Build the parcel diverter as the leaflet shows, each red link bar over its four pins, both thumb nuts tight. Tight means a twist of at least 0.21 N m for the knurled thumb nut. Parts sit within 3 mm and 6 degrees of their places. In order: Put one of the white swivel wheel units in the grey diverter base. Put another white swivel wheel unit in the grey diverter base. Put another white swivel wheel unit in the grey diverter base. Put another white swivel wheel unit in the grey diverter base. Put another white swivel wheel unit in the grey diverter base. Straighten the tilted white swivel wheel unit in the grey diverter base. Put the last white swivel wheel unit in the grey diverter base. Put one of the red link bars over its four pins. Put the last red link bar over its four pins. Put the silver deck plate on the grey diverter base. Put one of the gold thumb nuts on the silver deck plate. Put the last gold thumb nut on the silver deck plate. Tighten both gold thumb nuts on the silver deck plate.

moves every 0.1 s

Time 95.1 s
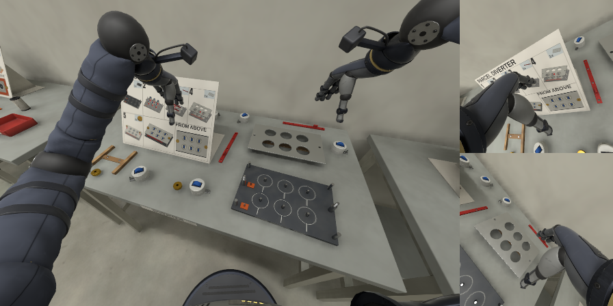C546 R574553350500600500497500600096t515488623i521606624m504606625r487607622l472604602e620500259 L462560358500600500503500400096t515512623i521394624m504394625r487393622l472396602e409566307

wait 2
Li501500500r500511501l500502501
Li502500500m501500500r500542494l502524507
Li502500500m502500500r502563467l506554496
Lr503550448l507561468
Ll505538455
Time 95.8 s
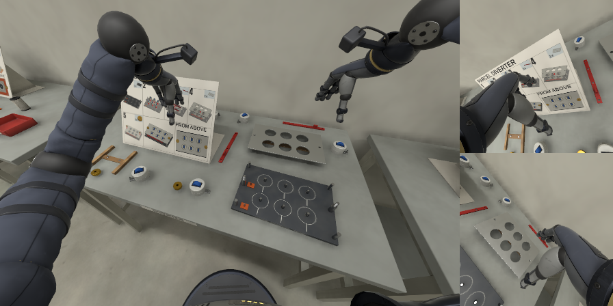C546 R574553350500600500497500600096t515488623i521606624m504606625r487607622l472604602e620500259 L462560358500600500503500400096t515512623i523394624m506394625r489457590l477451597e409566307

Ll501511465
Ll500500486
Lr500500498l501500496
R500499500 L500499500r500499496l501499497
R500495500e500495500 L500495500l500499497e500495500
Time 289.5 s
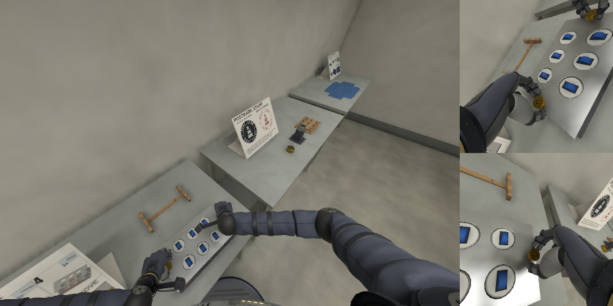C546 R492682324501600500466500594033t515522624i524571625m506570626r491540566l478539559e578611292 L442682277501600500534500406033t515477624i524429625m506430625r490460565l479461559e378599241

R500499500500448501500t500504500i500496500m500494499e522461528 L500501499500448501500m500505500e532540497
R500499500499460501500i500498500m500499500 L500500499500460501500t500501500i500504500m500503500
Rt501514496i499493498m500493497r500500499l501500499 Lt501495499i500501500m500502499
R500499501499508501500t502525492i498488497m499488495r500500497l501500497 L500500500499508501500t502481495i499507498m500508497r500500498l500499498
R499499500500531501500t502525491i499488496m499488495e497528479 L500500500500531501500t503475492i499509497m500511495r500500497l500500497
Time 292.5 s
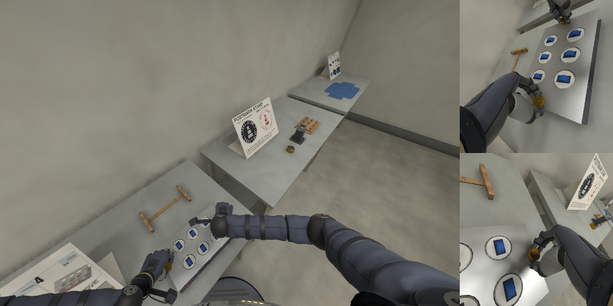C545 R492682324499600500504500600021t514529624i523565625m505564624r491540561l479540555e568618286 L443682277499600500495500400021t515471624i523435625m506436625r490460561l479460555e373588242

R501500501500553499500t502514496i499494498m500494498r500500499l500500499 L501499501500553500500t501487497i499506499m500506498r500500499l500500499
R500500501500541499500t500501500i499500500m499500500r500500502l500499501 L501499500499541499500t501500500i499499500m499500500r500501502l500500501
R501500500500519499500t500499500i500502500m500502500r500500502 L501499500499519499500t501501500i499498500m499498500
R501500500501492499500t500498500i500503500m500503500 L501500500500493499500t500502500i500497500m500497500
R501500500501469500500t501497500i500504500m500504500e529495511 L501500500500470500500t500503500i500497500m500496500e504513494
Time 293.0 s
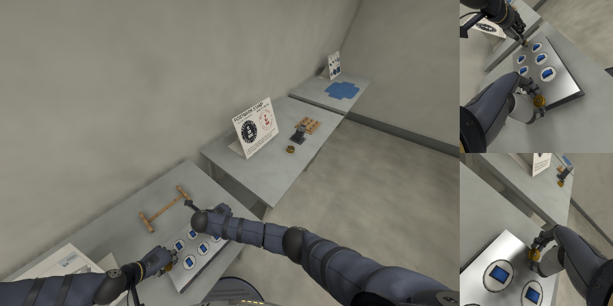C546 R493682324500600500565500576025t514526624i524566625m505566624r491540561l479539555e554622281 L443682277499600500434500425025t516474624i524433625m505434625r490460561l478460554e370580243

R501500500500453500500t501495500i500504500m500504500r500500501l500500501 L501499500500453500500i500497500
R501500500500444500500r500500502l500500502e551481522 L502499501501444500500m500498500
R500500500499441500500t500498500m501502500r499501503l500499502 L501500500501441500500t500502500m500498500r500500502l501500502
R500500500499441500500t500505501i500497501m501497501r499501504l500500504e543468525 L500500500500441500500t499495500i500503500m501504500r500500505l501501505e528546498
R499499499499441500500l500500503 L499500500500442501500
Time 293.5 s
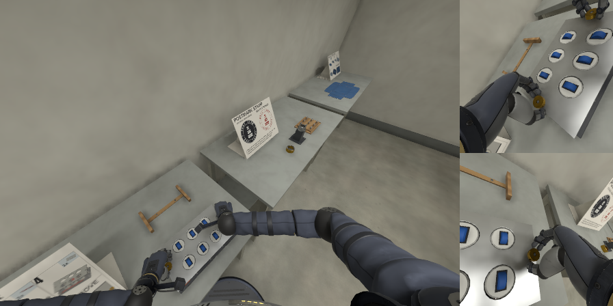C546 R492682324501600500476500597034t515521624i524571625m506571624r490540564l479539557e578611292 L442682277501600500523500403032t516477624i524430625m506430625r490460562l479460556e378599240

R500499499499448501500t500505500i500496500r500500502e522461528 L500500500500448501500i500503500
R500499500500460502500i500498500m500499500 L500500499499459501500t501500500i500503501m500502501l500500501
R500499501500481501500t501511497i499495498m500496498r500500499l500500499 L500500500499481501500t502493498i500501500m500502499
R500499501499507500500t502521493i499490497m500491496r500500497l501500497 L500500501500508501500t503479494i499507498m499508497r500499498l500499498
R499499500499530500500t503531488i498485495m499486494e496526481 L500500501500531500500t503472490i498511496m499512494r500500497l501500497e481480507
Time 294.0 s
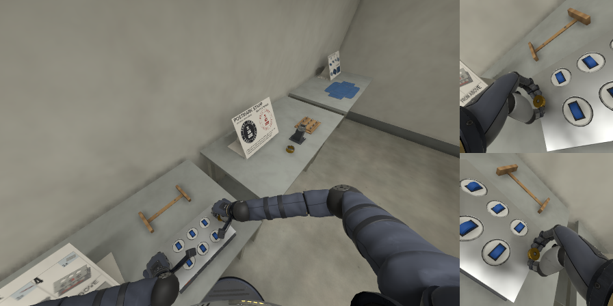C546 R492682324501600500424500565022t515528624i524566625m506566624r490540565l479539558e583600300 L442682276500600500575500433023t515473624i524434625m506435625r490460565l479461559e387610238

R499499500500547501500t503531487i498484495r500500497l501501497 L500500502500547500500t502478493i499509497m500510496r500500497l501500497
R498499501501556501500m499486495r500500497e472538471 L500500502500555500500t502476492i499510497m500510496r500500497l501500497
R499499501501559500500t504530488r500500497l500500498 L500499501500558499500t502474491i499511497m500511496r500500497
R499499502501559499500t504528489i497485495m500487495r500500497l500500498e451528477 L500500501500559499500t502473490r500500497l500500498
R500499502500559499500t504524491i498488496m500490496l500500498 L501500501500560499500t502475491i498509497r500500497l500500498
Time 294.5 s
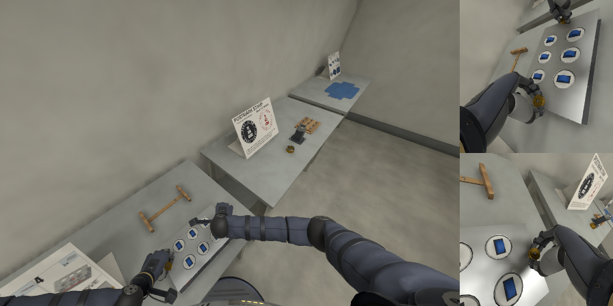C545 R492682324500600500515500599020t514529624i524565625m505565624r490540560l479540555e568619286 L443682277499600500484500401021t514471624i524435625m506435625r490460561l479461555e373588242

R500499501500552500500t502513496i499494498m500495498r500500499l500500499e449513483 L501499501500553499500t501487497i499505499m500506498r500500499l500500499
R501499501500540499500t500501500i501500500m500501500r500500501l500500501 L501499501500540499500t501500500i501500500m500501500r500500502l500500501
R501499501500526499500t500499500i500501500m500502500e474499499 L501500501500526499500t500502500i500499500m500499500r500500502
Rt500499500i500503500m500503500 Lt500502500i500497500m500497500
R501500500501502500500t501498500i500504500m500503500r500500501 L501499500500503500500t499503500i500496500m500496500
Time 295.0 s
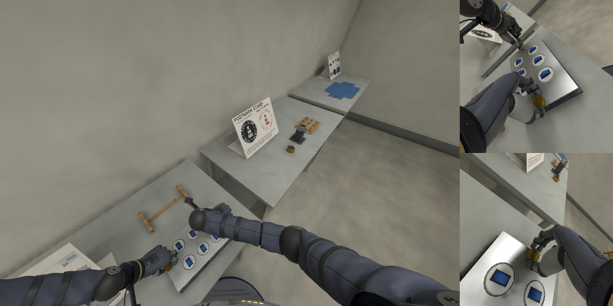C546 R493682324500600500571500570026t513526624i524567625m505567624r490540561l478540555e551621281 L443682277500600500428500430026t514474624i524433625m506434625r490460561l479461555e369578245

Rt501496499i500505500m500504500r500500502l500500502 Lt500503500m500496500
R500500499500500500500t502496500 Li500499500
Rt501497500r500500502 Lt500502500i500499500m500498500r500500502l501500502
R499500500500493500500m501501501r500500502l500500502 L500501500500493500500i499499500l500500502
R499500500500481500500r500500502 L500501500500481500500t501501500m500499500r500500502l500500503e502507496
